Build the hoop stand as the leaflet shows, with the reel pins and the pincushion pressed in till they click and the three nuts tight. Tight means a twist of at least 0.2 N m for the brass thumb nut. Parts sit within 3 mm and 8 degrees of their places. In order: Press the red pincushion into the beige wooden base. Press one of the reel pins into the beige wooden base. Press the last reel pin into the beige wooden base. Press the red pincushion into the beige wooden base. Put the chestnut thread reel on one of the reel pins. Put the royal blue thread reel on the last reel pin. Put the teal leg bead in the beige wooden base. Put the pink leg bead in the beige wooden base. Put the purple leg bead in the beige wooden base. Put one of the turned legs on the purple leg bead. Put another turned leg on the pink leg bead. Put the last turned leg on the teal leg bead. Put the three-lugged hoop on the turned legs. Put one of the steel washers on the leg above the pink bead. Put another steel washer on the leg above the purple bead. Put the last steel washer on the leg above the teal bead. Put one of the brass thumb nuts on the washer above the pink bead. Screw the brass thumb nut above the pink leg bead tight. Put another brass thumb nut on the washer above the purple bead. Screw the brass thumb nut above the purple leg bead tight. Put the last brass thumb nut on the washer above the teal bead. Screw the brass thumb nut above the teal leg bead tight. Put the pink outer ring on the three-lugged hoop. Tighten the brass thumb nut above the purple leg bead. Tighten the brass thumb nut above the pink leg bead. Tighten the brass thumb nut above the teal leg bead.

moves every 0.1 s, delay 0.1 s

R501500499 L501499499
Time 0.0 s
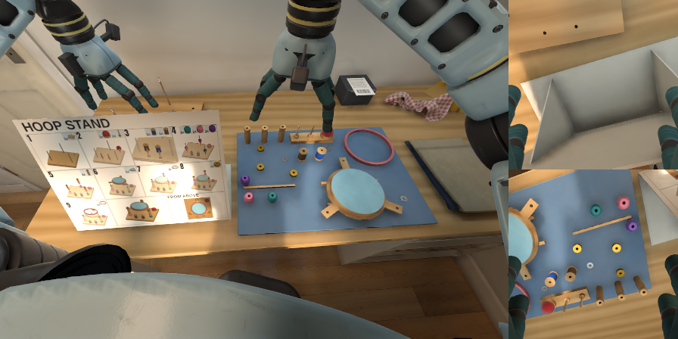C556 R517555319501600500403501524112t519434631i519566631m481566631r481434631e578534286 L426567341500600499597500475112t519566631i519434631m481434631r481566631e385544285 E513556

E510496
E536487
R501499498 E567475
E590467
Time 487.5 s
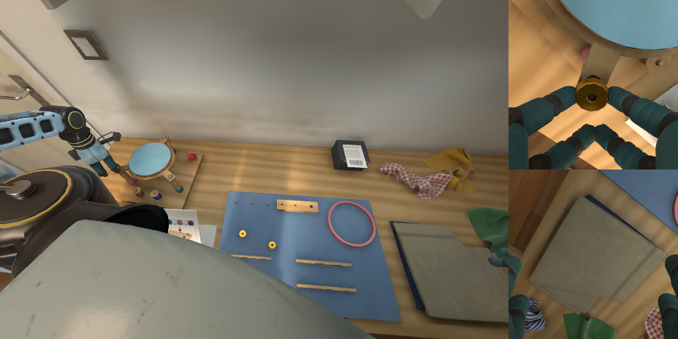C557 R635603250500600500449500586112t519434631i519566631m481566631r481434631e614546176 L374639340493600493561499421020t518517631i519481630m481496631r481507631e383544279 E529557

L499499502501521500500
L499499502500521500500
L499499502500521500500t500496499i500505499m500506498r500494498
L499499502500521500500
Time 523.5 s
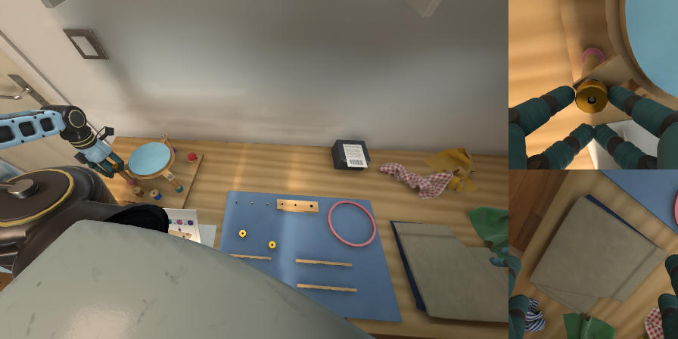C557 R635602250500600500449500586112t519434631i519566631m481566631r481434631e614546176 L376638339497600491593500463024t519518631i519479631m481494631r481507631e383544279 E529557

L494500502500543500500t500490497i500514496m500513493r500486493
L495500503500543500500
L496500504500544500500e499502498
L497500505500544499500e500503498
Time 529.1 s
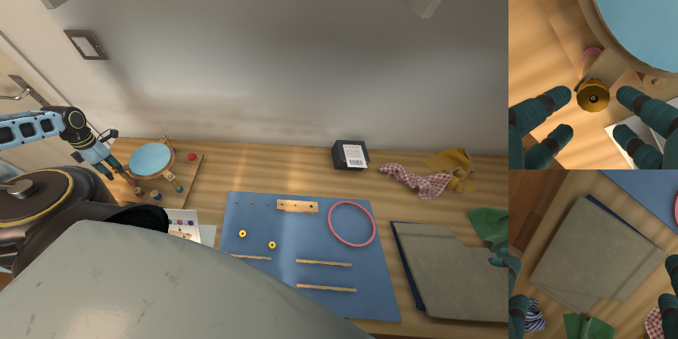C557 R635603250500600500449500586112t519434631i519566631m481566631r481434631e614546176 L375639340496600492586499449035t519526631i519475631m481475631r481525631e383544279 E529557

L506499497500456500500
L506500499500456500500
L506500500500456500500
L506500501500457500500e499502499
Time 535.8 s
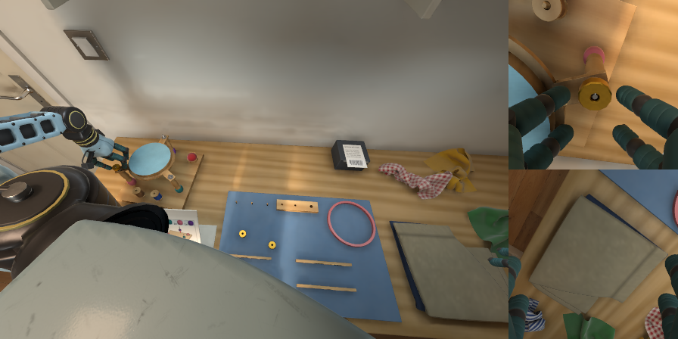C557 R635603250500600500449500586112t519434631i519566631m481566631r481434631e614546176 L376639349499600510400500491036t519526631i519474631m481475631r481525631e383545278 E529557

L496500497500482500500
L494499497500470500500e500501499
L494499496500463500500e499501499
L494499495500458500500e500501500
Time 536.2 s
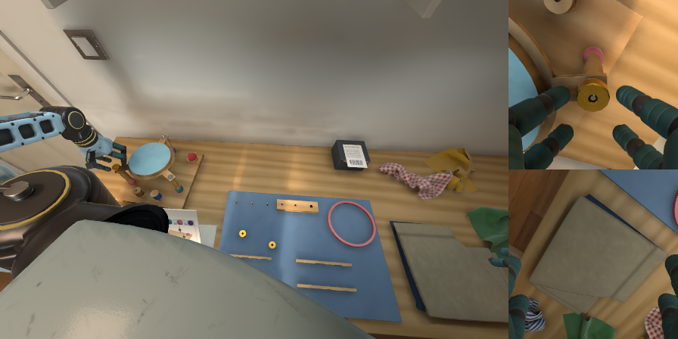C557 R635603250500600500449500586112t519434631i519566631m481566631r481434631e614546176 L375639349496600509406500467036t519526631i519474631m481475631r481525631e383544278 E529557

L495499495500457500500e500499501
L495500495500456500500
L496499494500456500500
L496499493500456500500
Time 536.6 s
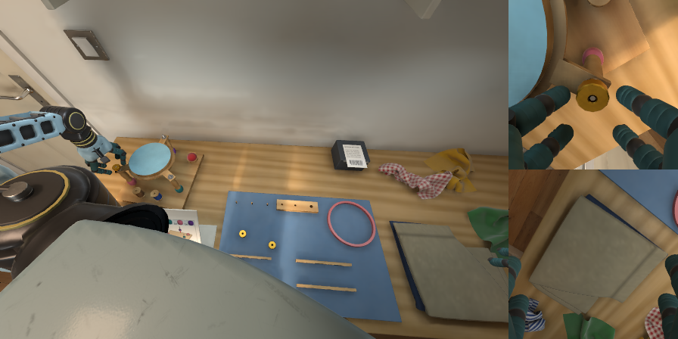C557 R635603250500600500449500586112t519434631i519566631m481566631r481434631e614546176 L373639347493600506436500423036t519526631i519474631m481475631r481525631e383545278 E529557

L497499492500456500500
L498499492500456500500
L499499492500456500500
L500500494500456500500e500502501
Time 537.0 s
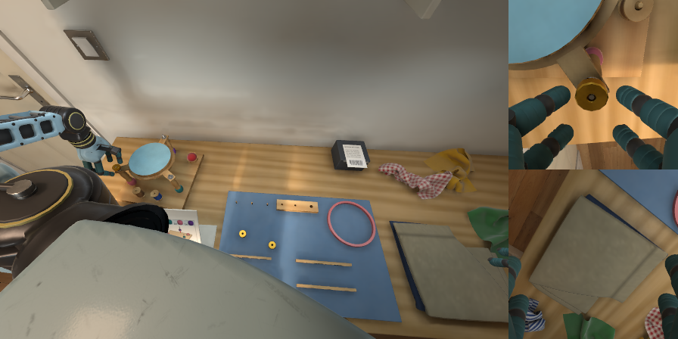C557 R635603250500600500449500586112t519434631i519566631m481566631r481434631e614546176 L372639344491600501486499401036t519526631i519474631m481475631r481525631e383544279 E529557

L501500494500457500500
L502500494500457500500
L503499493500456500500
L504499493500456500500
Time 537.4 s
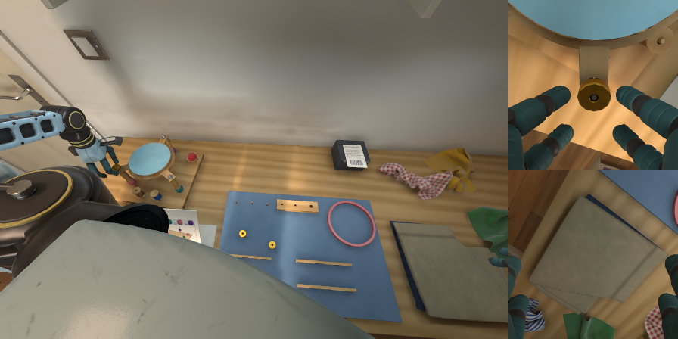C557 R635603250500600500449500586112t519434631i519566631m481566631r481434631e614546176 L373639342492600496540499408036t519526631i519474631m481475631r481525631e383544279 E529557

L505500493500456500500
L505500494500456500500e500501499
L506500494500456500500e499502498
L506499495500456500500e500502498
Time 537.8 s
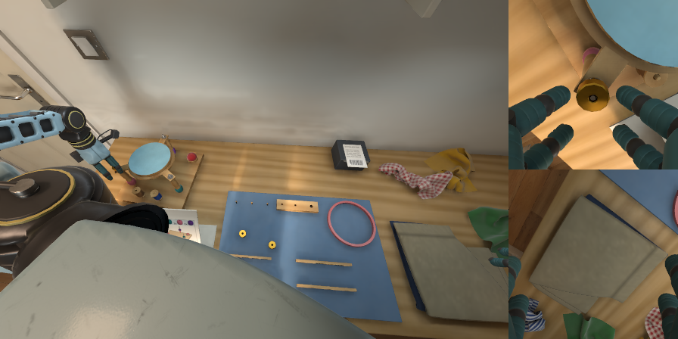C557 R635603250500600500449500586112t519434631i519566631m481566631r481434631e614546176 L375638340495600492582499443036t519526631i519474631m481475631r481525631e383543279 E529557

L506500496500457500500e500500499
L506500498500457500500
L506500499500456500500
L507500501500456500500
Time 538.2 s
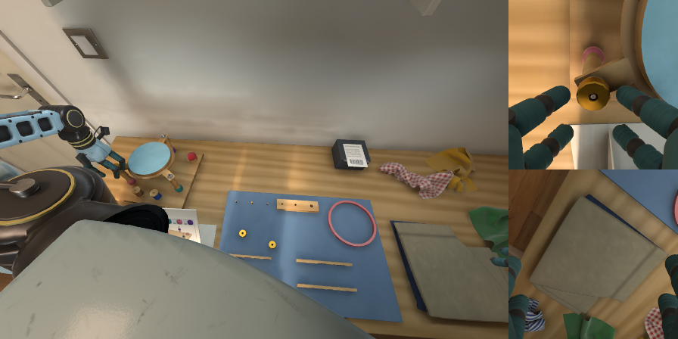C557 R635602250500600500449500586112t519434631i519566631m481566631r481434631e614546176 L378638339500600490600500494036t519526631i519474631m481475631r481525631e383543279 E529557

L507500501500457500500
L505499501500463500500
L504499501500471500500
L502499500500483500500
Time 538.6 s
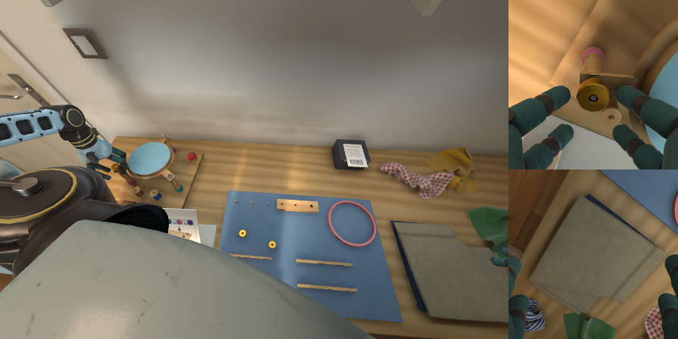C557 R635602250500600500449500586112t519434631i519566631m481566631r481434631e614546176 L380638340505600491590500544036t519526631i519474631m481475631r481525631e383543280 E529557

L501499500
hold
hold
Lt499495500i500505500m500505500r500496500
hold
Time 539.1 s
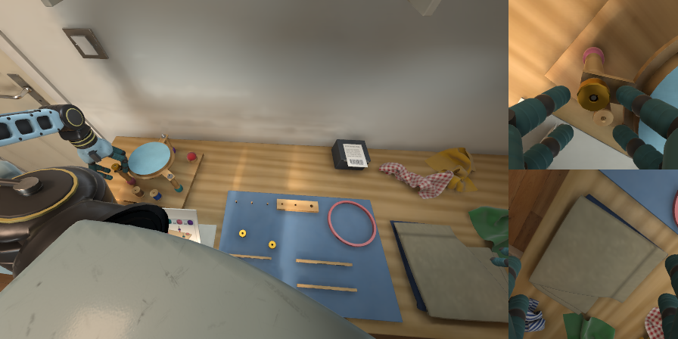C557 R635602250500600500449500586112t519434631i519566631m481566631r481434631e614546176 L380638340505600492585500553036t519526631i519474631m481475631r481525631e383542280 E529557

Lt500495500r500496500
Lt500495500i500504500m500504500r500496500
Lt500495500i500504500m500504500r500496500
Lt501500500i500504500m500504500r500496500
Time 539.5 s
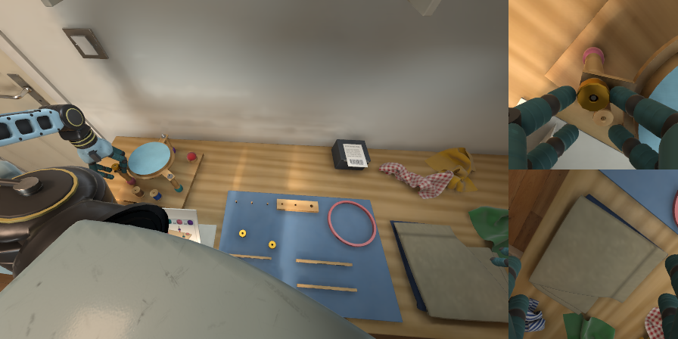C557 R635602250500600500449500586112t519434631i519566631m481566631r481434631e614546176 L380638340505600492585500552024t519520631i519479631m481480631r481521631e383542280 E529557

Lt500501500i500499500m500504500r500496500
Li500499500m500504500r500496500
L500500499500501500500m500504500r500496500
L499500498500508500500m500504500r500496500
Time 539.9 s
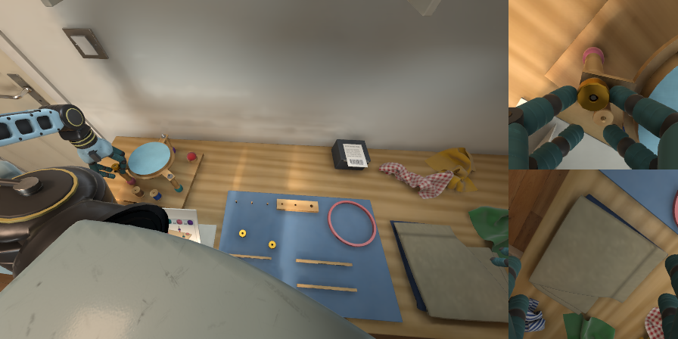C557 R635602250500600500449500586112t519434631i519566631m481566631r481434631e614546176 L380638340505600492585500552024t519520631i519480631m481485631r481516631e383542280 E529557

L497500498500517500500m500504500r500496500e499503498
L496500497500529500500m500504500r500496500
L495500497500537500500m500504500r500496500
L494500497500542500500m500504500r500496500
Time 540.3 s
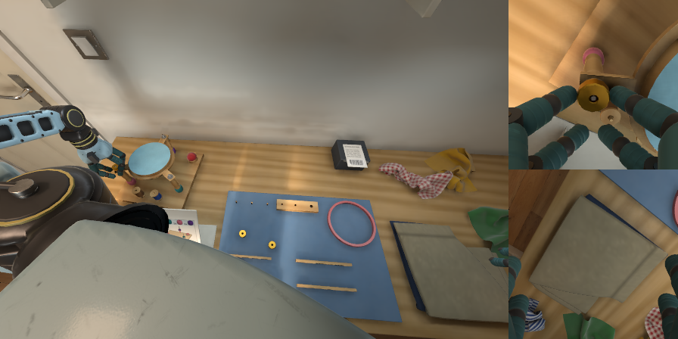C557 R635603250500600500449500586112t519434631i519566631m481566631r481434631e614546176 L380639340504600491593500536025t519520631i519479631m481489631r481511631e383544279 E529557

L493499498501543500500m500504500r500496500
L493499499500544500500m500504500r500496500
L493499499500544500500t500498500i500502500m500501500r500499500
L493499501500544500500t500494498i500508498m500506497r500494497e500501498
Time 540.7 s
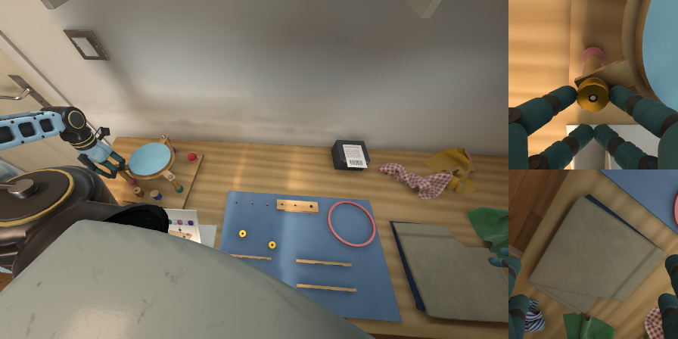C557 R635603250500600500449500586112t519434631i519566631m481566631r481434631e614546176 L377639339499600491599500483025t519520631i519479631m481493631r481508631e383544279 E529557

L493499502500544500500t500491497i500514496m500511494r500489494e499503498
L494500503500544500500t500490496i500516494m500514493r500486493
L495500504500543500500t500491497
L496500504500543500500
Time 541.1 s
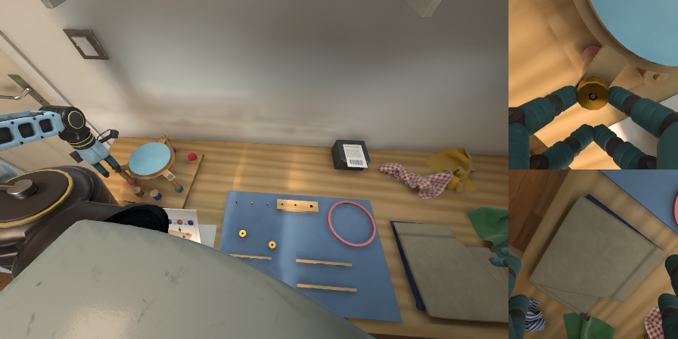C557 R635603250500600500449500586112t519434631i519566631m481566631r481434631e614546176 L374639340494600492575499434020t519518631i519481631m481495630r481506630e383544279 E529557

L497499505500544500500
L498499506500544500500
L499499506500544500500e500502499
L499499506500544500500e499503498
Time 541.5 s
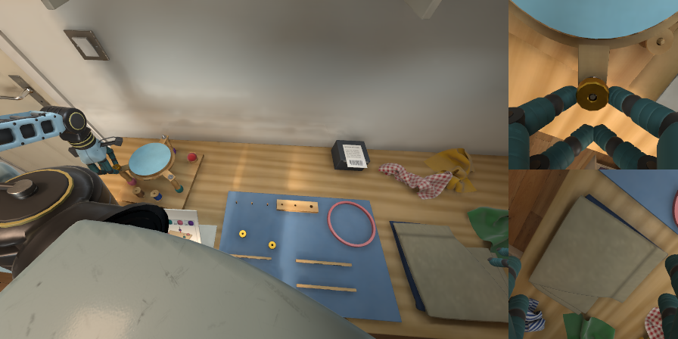C557 R635603250500600500449500586112t519434631i519566631m481566631r481434631e615546176 L372639342491600496530499404020t519517630i519481631m481495630r481506630e383544279 E529557

L500499506500544500500
L501499506500544500500
L502499506500544500500
L503498505500544500500
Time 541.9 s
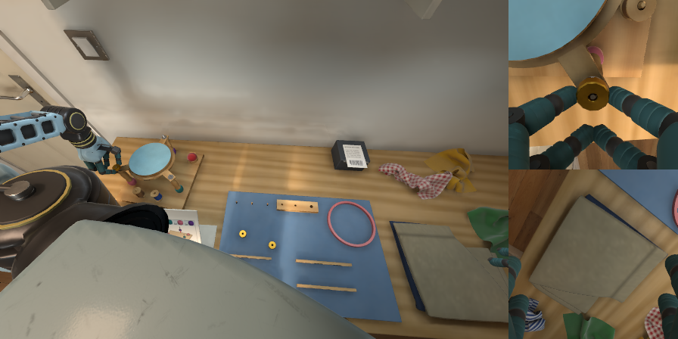C557 R635603250500600500449500586112t519434631i519566631m481566631r481434631e615546176 L372639345491600501475499403020t519517630i519481631m481495630r481506630e383545279 E529557

L504498505500544500500
L506499504500544500500e499503497
L507499503500544500500
L507500502500544500500
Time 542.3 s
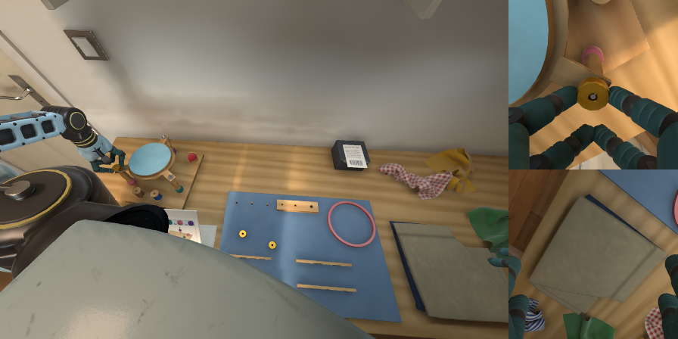C557 R635603250501600500449500586112t519434631i519566631m481566631r481434631e615546176 L373639347493600506428499431020t519517631i519482631m481495630r481506630e383545279 E529557

L506500501500543500500
L506499500500537499500
L505499500500529499500
L503499499500517500500
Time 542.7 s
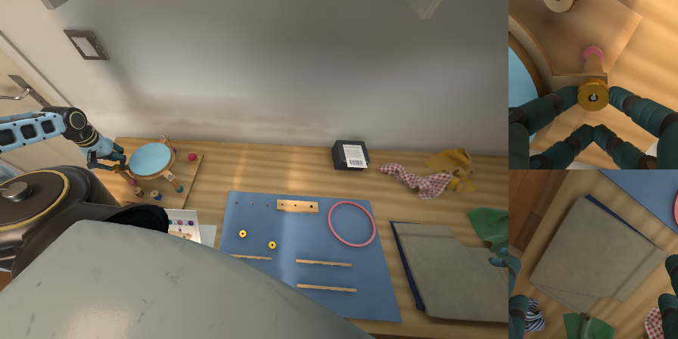C557 R635603250500600500449500586112t519434631i519566631m481566631r481434631e614546176 L375639349497600509403499477020t519518631i519482631m481495630r481506630e383545278 E529557

hold
hold
hold
Lt500493498i500511497m500510496r500490496
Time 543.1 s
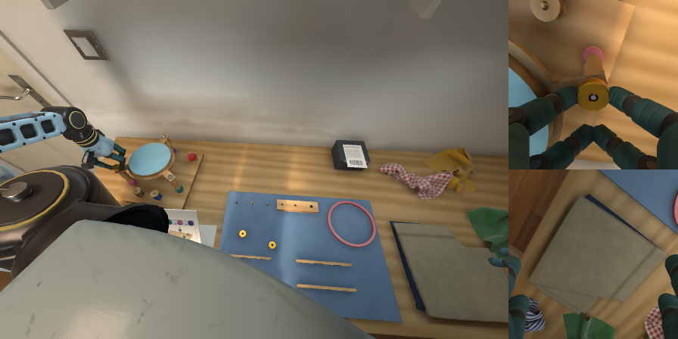C557 R635603250500600500449500586112t519434631i519566631m481566631r481434631e615546176 L376639349498600509400499491020t519518631i519482631m481495630r481506630e383545278 E529557

Lt500498500i500504499m500503499r500497499
Lt500501500i500499500m500499500r500501500
Lt500503500i500497500m500497500r500503500
Lt500505500i500495500m500495500r500505500
Lt500510500i500490500m500483500r500516500
Lt500507500i500494500m500483500r500516500
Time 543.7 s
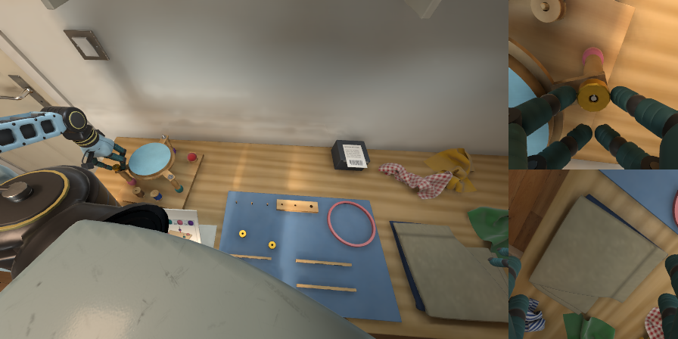C557 R635603250500600500449500586112t519434631i519566631m481566631r481434631e614546176 L376639349498600509400499491029t519522631i519478631m481490631r481510631e383545279 E529557

Lt500501500i500499500
Lr500506500
hold
hold
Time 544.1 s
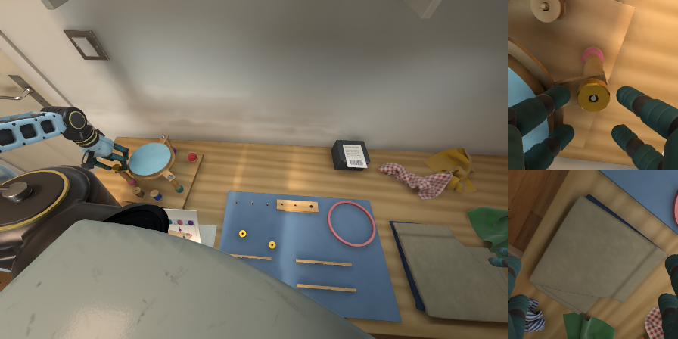C557 R635603250500600500449500586112t519434631i519566631m481566631r481434631e614546176 L376639349498600509400499491035t519525631i519474631m481475631r481525631e383545278 E529557

hold
L498500499500492500500
L497500499500482500500
L495499498500471500500e500501499
L494499497500463500500e500501499
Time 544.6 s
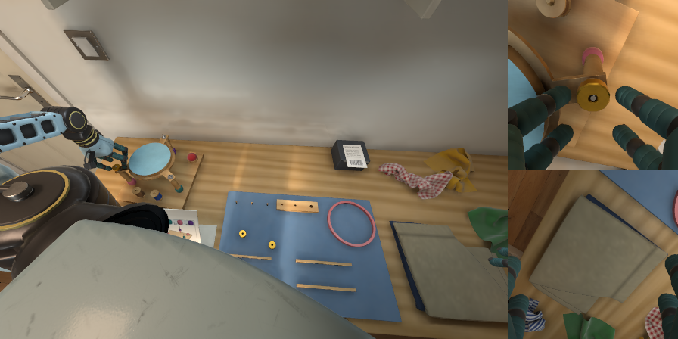C557 R635603250500600500449500586112t519434631i519566631m481566631r481434631e614546176 L375639349497600509403499478034t519525631i519475631m481475631r481525631e383545279 E529557

L494499496500458500500e500501499
L494499495500457500500
L495499494501456500500
L496499494501456500500
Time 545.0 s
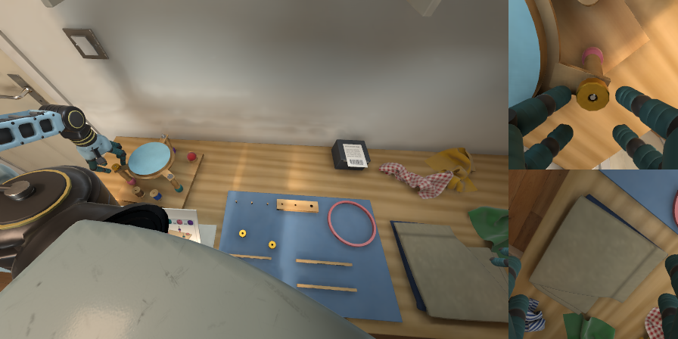C557 R635602250500600500449500586112t519434631i519566631m481566631r481434631e614546176 L373638348493600506426499433034t519525631i519475631m481475631r481525631e383545279 E529557

L497499493500456500500
L497499493500456500500
L498499493500456500500
L498500493500456500500e500501500
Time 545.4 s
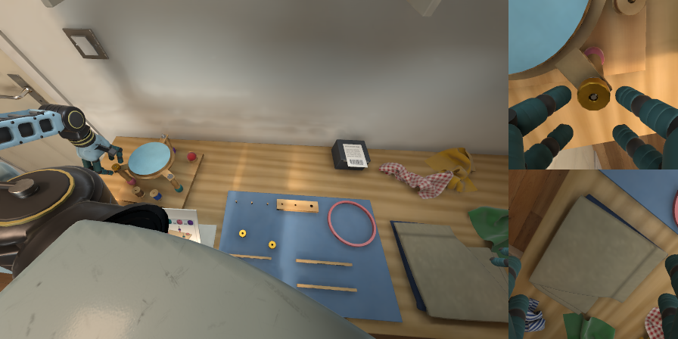C557 R635602250500600500449500586112t519434631i519566631m481566631r481434631e614546176 L372638345491600502473499404034t519525631i519475631m481475631r481525631e383543279 E529557

L500500493500456500500e500502500
L501499493500457500500
L502499493500457500500
L503499493500456500500
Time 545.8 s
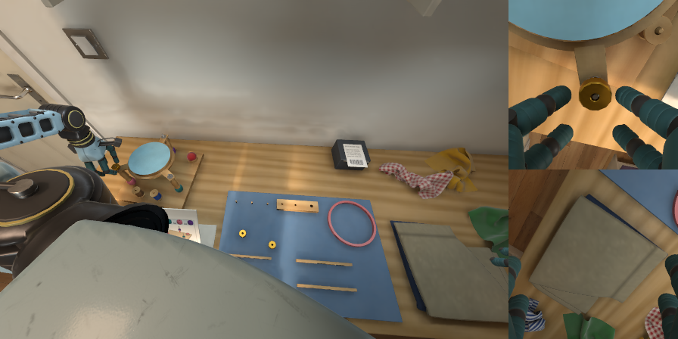C557 R635602250500600500449500586112t519434631i519566631m481566631r481434631e614546176 L372638342491600497527499404034t519525631i519475631m481475631r481525631e383544279 E529557

L504499493500456500500
L505499494500456500500
L506500494500456500500e499502499
L506500495500456500500
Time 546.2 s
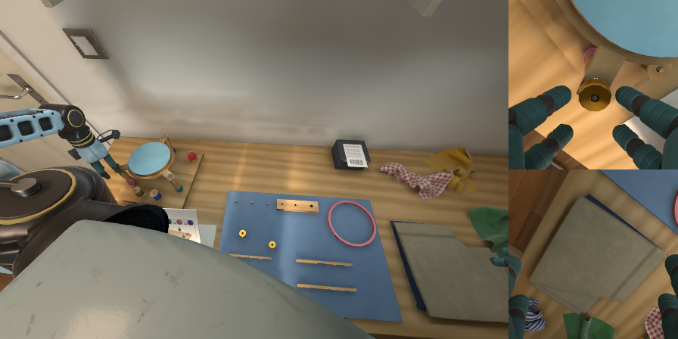C557 R635602250500600500449500586112t519434631i519566631m481566631r481434631e614546176 L374638340494600493574499432034t519525631i519475631m481475631r481525631e383543280 E529557

L506500496500457500500
L506500497500457500500
L507500497500456500500
L507499498500456500500
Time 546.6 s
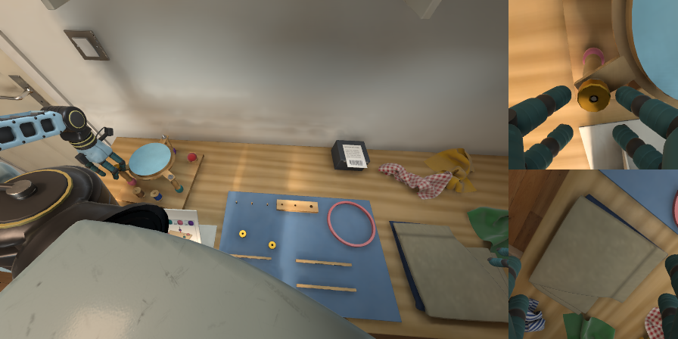C557 R635603250500600500449500586112t519434631i519566631m481566631r481434631e614546176 L377639339499600490598499481034t519525631i519475631m481475631r481525631e383544280 E529557

L507499500500456500500
L507499501500458500500e500502499
L505500501500463500500
L503500500500471500500
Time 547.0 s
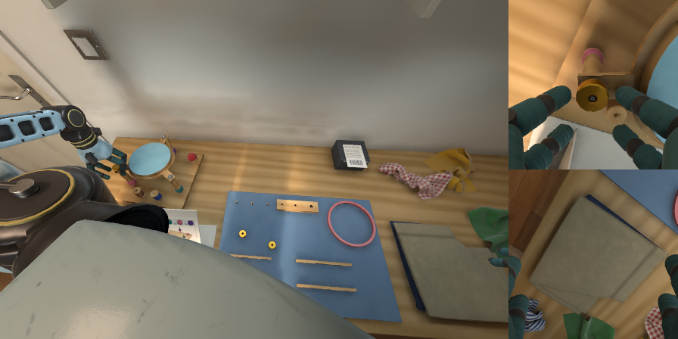C557 R635603250500600500449500586112t519434631i519566631m481566631r481434631e614545176 L380638340504600491594500534034t519525631i519475631m481475631r481525631e383543280 E529557

L502499500501482500500
hold
hold
hold
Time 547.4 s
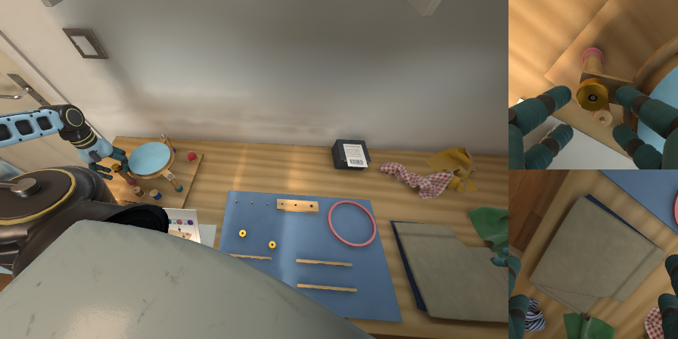C557 R635602250500600500449500586112t519434631i519566631m481566631r481434631e614546176 L381638341505600493585499553034t519525631i519475631m481475631r481525631e383543279 E529557

hold
Lt500495500i500505500m500504500r500495500
hold
Lt500495500i500505500m500504500
Lt500495500i500505500m500504500r500495500
Lt500495500i500505500m500504500
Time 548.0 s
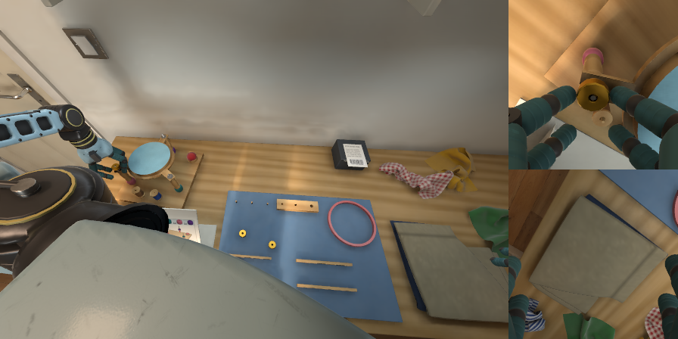C557 R635602250500600500449500586112t519434631i519566631m481566631r481434631e614546176 L381638340505600493585499553025t519520631i519479631m481478631r481521631e383543279 E529557

Lt500500499i500501500m500504500r500496500
L499500499500505500500t500501499m500504500r500496500
L497500498500513500500i500500499m500504500r500496500
L496500498500523500500m500504500r500496500
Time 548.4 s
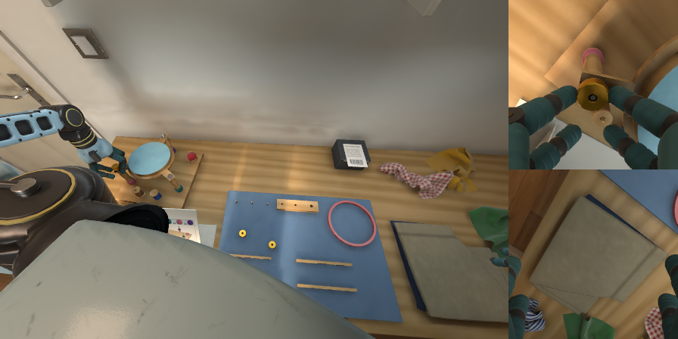C557 R635602250500600500449500586112t519434631i519566631m481566631r481434631e614546176 L380638340505600493586499552023t519520631i519480631m481483631r481516631e383543279 E529557

L495500498500533500500t500501500m500504500r500496500
L494499498500540500500m500504500r500496500
L493499498500543500500m500504500r500496500
L493499499500544500500i500499500m500504500r500496500e499502499
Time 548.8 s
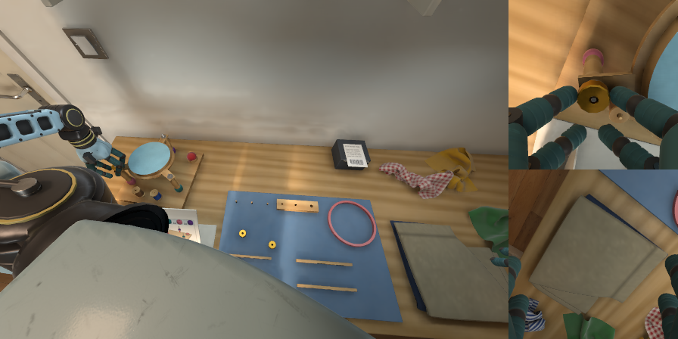C557 R635602250500600500449500586112t519434631i519566631m481566631r481434631e614546176 L379638340502600491598499517025t519521631i519480631m481487631r481512631e383543280 E529557

L494500500500544500500t500501500m500504500r500496500e500503499
L494500501500544500500m500504500r500496500
L494501501500544500500m500504500r500496500
L494500502500544500500m500502500r500499500
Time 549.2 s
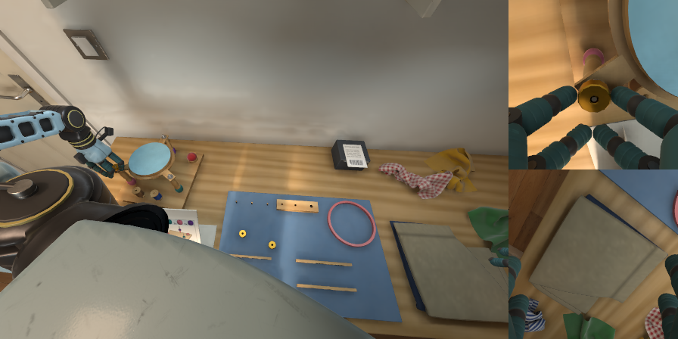C557 R635602250500600500449500586112t519434631i519566631m481566631r481434631e614546176 L376638340497600491593499463026t519522631i519479631m481492631r481507631e383544280 E529557

L495499503500544500500t500496500i500506499m500505498r500495498
L495499504500543500500i500504501m500504500r500497500
L496499505500543500500t500496500i500504500m500503500
L497499505501544500500t500498499i500503499m500504498r500495498e499502498
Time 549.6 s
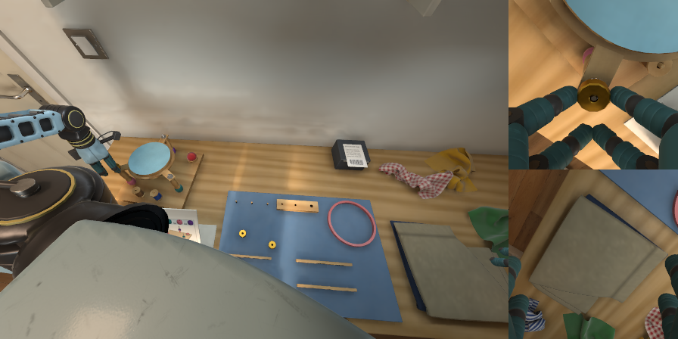C557 R635602250500600500449500586112t519434631i519566631m481566631r481434631e614546176 L374638341493600493560499420023t519520631i519481631m481493631r481506631e383543280 E529557

L498499505501544500500t500495498i500509496m500510495r500490494e499503497
L498499506500544500500t500492497i500514494m500515492r500485491e499502497
L499499506500544500500t500492497
L500499506500544500500t500491497i500514495r500485492
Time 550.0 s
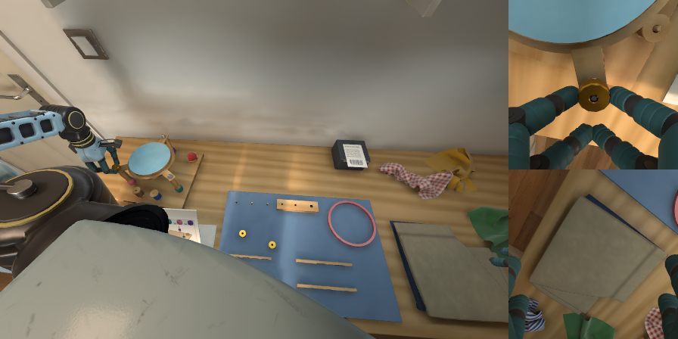C557 R635603250500600500449500586112t519434631i519566631m481566631r481434631e614546176 L372639343491600498509499400020t519519630i519482630m481494631r481505631e383544279 E529557

L501499506500544500500m500515493r500485493
L502499505500544500500
L503499505501544500500
L503500505501544500500e499503497
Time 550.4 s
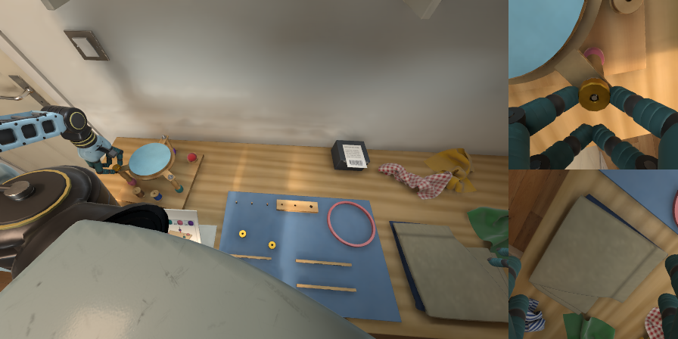C557 R635603250500600500449500586112t519434631i519566631m481566631r481434631e614546176 L372639346491600503455499410020t519519630i519483630m481494631r481505631e383545279 E529557

L504500504500544500500
L505500504500543500500
L505500503500543500500
L505500502500540500500
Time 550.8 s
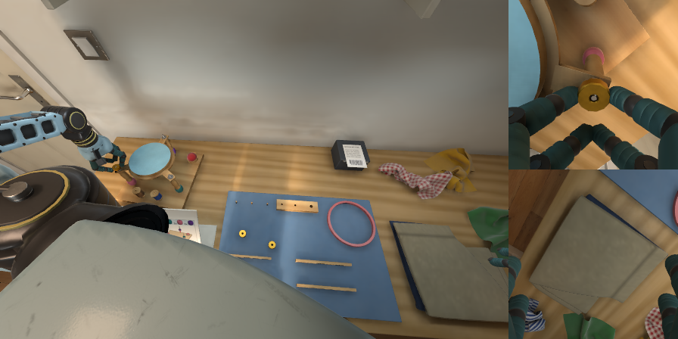C557 R635603250500600500449500586112t519434631i519566631m481566631r481434631e614546176 L374639348494600508415499447020t519518630i519482630m481494631r481505631e383545279 E529557

L504500501500534500500
L503500500500524500500
L501500500
hold
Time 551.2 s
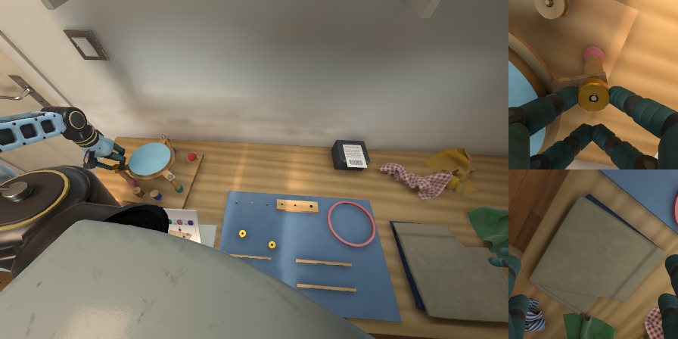C557 R635603250500600500449500586112t519434631i519566631m481566631r481434631e614546176 L376639349498600509401499488020t519518630i519482630m481494631r481505631e383545279 E529557

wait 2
Lt500496499i500507498m500508497r500492497
Lt500501500i500500499m500501500r500501500
Lt500502500i500498500m500498500r500502500
Lt500504500i500496500m500496500r500504500
